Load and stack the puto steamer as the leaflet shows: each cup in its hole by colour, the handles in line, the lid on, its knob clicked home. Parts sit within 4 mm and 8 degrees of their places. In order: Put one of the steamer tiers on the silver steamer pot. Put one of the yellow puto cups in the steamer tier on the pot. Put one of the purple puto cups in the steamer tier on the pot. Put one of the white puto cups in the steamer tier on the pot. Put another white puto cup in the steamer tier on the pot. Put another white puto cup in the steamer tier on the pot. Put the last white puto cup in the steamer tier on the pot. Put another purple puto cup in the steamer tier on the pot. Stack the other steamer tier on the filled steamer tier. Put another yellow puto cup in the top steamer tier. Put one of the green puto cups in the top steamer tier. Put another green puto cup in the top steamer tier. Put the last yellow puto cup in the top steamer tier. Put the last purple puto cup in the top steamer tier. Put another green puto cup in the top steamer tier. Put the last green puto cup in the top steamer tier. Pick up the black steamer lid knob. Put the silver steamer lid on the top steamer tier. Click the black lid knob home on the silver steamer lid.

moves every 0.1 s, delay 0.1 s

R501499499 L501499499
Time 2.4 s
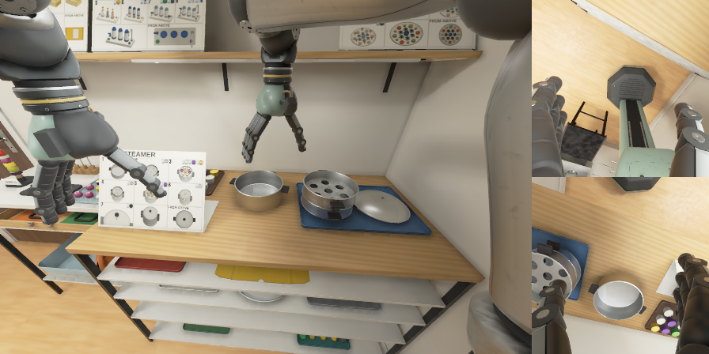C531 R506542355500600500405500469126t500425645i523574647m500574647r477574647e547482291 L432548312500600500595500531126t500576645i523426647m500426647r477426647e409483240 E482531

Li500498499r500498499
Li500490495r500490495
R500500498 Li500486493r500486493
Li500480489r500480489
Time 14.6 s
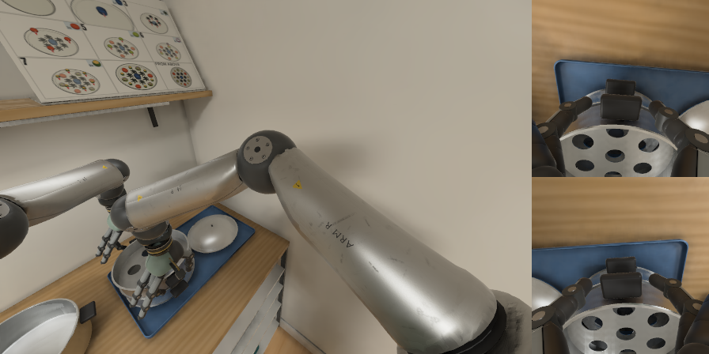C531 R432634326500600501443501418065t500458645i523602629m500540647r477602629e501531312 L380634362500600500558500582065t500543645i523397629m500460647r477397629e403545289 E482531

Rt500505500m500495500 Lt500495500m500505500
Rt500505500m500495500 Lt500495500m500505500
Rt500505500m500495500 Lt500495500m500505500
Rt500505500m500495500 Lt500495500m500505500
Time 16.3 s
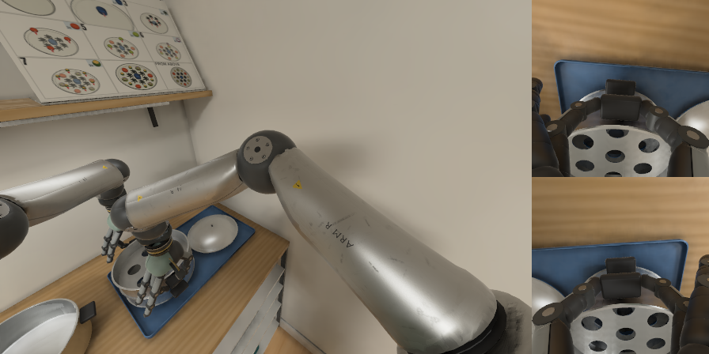C531 R432634326500600501443500418042t500470645i523590640m500529646r477590640e502531312 L380634362500600500558500582042t500531645i523412639m500472646r477412639e403545289 E482531

Ri500497502r500497502
R502497499 L501497497i500506503r500506503
R501496499 L501495497i500506503r500506503
R501493499 L502493497
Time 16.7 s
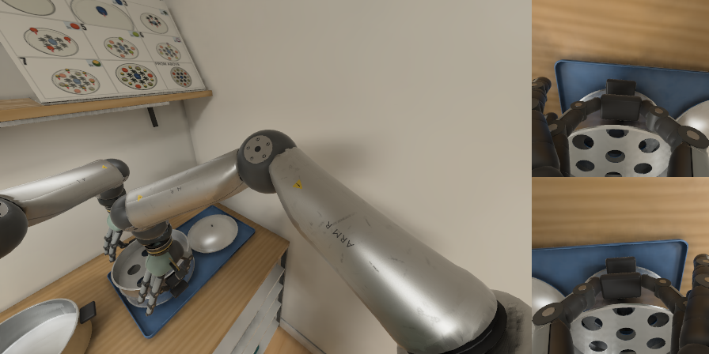C531 R432634326500600501443500418042t500470645i523587641m500529646r477587641e502530312 L380633362500600500558500582042t500531645i523418643m500472646r477418643e402544289 E482531

R501491499 L502491497i500504502r500504502
R502488499 L502489497
R502486499 L502486498
R501484500 L502484498
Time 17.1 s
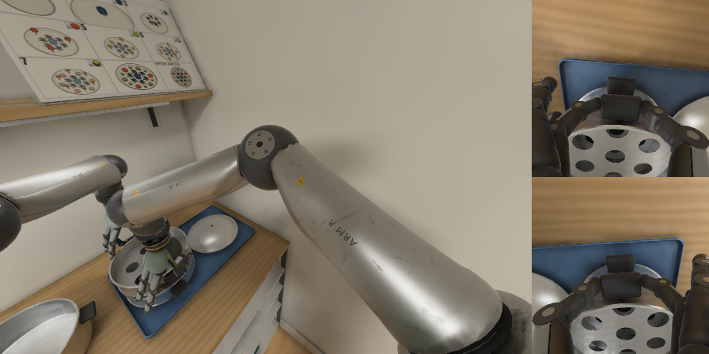C531 R432629326500600501443501418042t500470645i523587642m500529646r477587642e502528312 L380628362500600500558500582042t500531645i523422645m500472646r477422645e403542289 E482531

R501484499 L502483498
R501484499 L502484498
R502485499 L502486498
R502488499 L502489498
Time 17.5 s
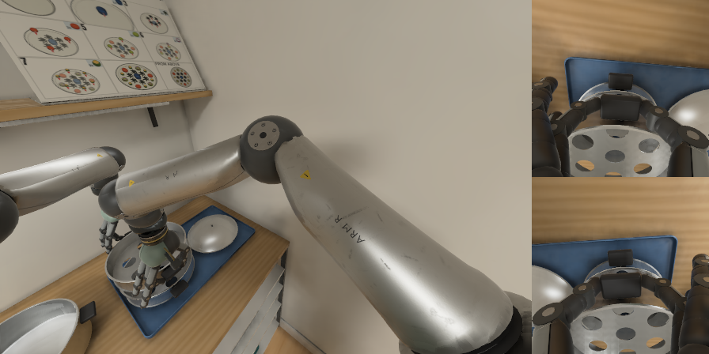C531 R432623326500600501443500418042t500470645i523587642m500529646r477587642e503524311 L380623362500600500558500582042t500531645i523422645m500472646r477422645e404539289 E482531

R502492500 L502491498
R501495500
R501497499 L501497498
hold
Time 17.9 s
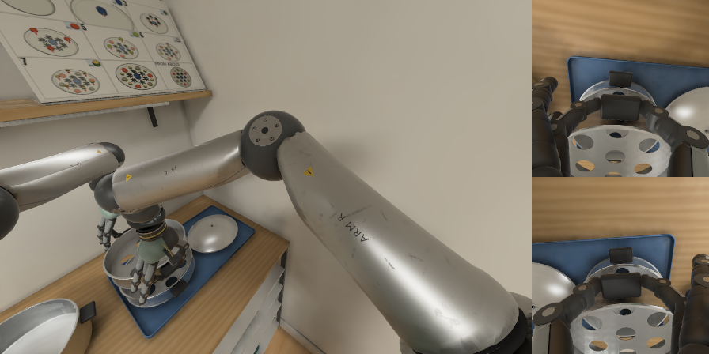C531 R432621326500600501443501418042t500470645i523587642m500529646r477587642e503523310 L380621362500600500558500582042t500531645i523422645m500472646r477422645e405538289 E482531

L502499497
hold
hold
B500501504
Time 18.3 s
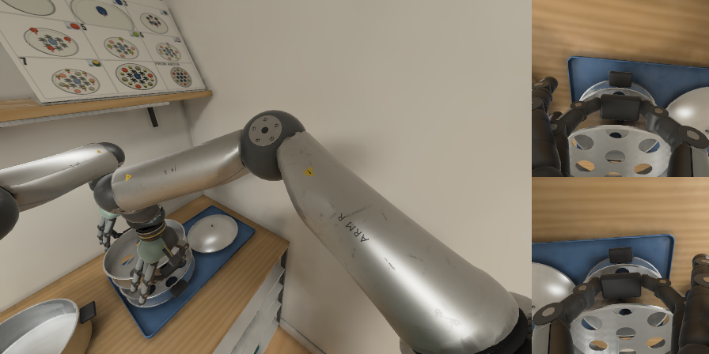C531 R432621326500600501443501418042t500470645i523587642m500529646r477587642e503523310 L380621362500600500558500582042t500531645i523422645m500472646r477422645e405538289 E482531

B499502515
B497504530
B496506545
B495508557
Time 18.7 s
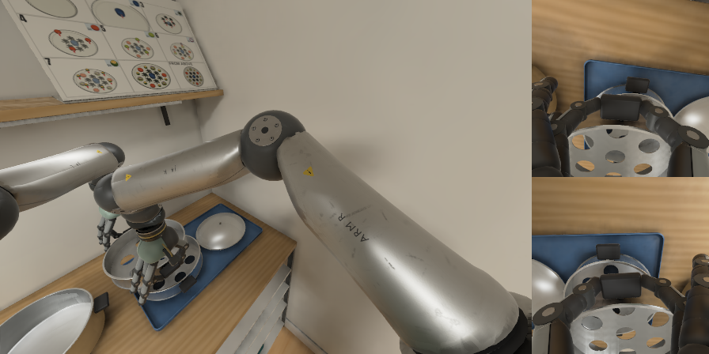C531 R431621325500600500443500418042t500470645i523587642m500529646r477587642e503523309 L380621362499600500558500582042t500531645i523422645m500472646r477422645e404538288 E482531

B495510566
B494510569
B494509568
B495508563
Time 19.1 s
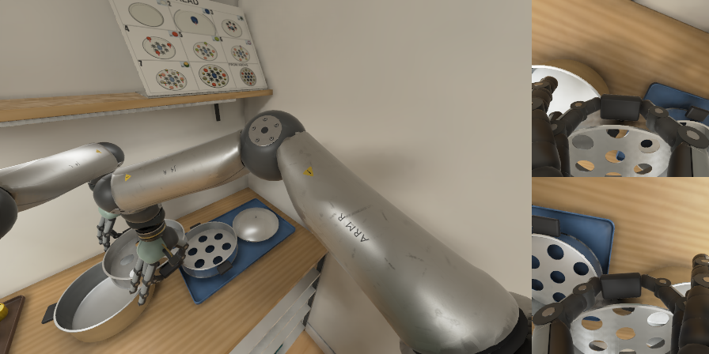C531 R432621326500600501443501418042t500470645i523587642m500529646r477587642e507523310 L380621362500600500558500582042t500531645i523422645m500472646r477422645e407538291 E482531

B496508555
B497506543
B498504527
B499502512
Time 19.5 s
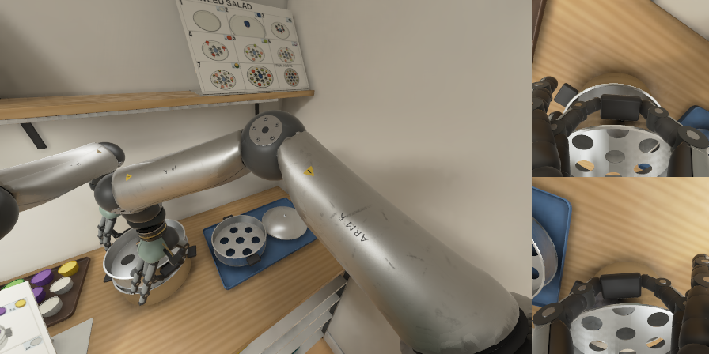C531 R432621326500600501443501418042t500470645i523587642m500529646r477587642e504523311 L380621362500600501558499582042t500531645i523422645m500472646r477422645e405538289 E482531

hold
R503498500
hold
hold
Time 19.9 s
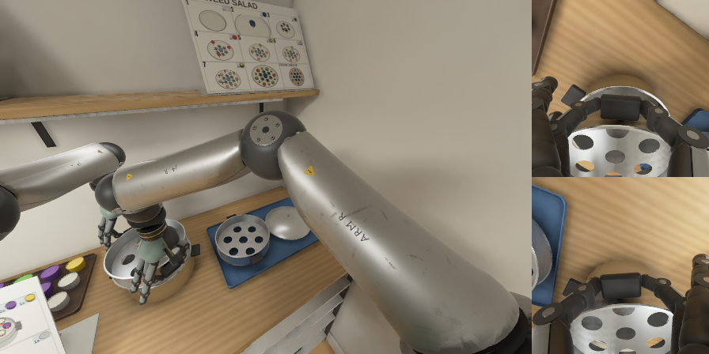C531 R432621326500600501443500418042t500470645i523587642m500529646r477587642e503523310 L380621362500600500558500582042t500531645i523422645m500472646r477422645e404538288 E482531

hold
R503499501500498500500 L501498496500498500500
R505499505500496500500 L500498495500496500500
R506498507500494500500 L499499494500494500500
